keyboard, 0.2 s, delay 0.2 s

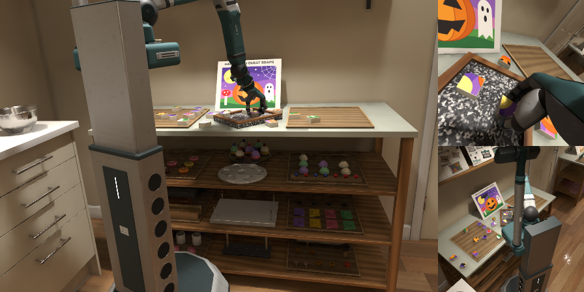R 148 356 1599, -17 97 15, 95 11 31, 35, tips 15 21 125, 21 71 125, 4 72 125. Base. Camera 402, -2 31 95, 100 6 0

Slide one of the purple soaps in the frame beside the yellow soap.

> a6 r19 w1 q1 x15
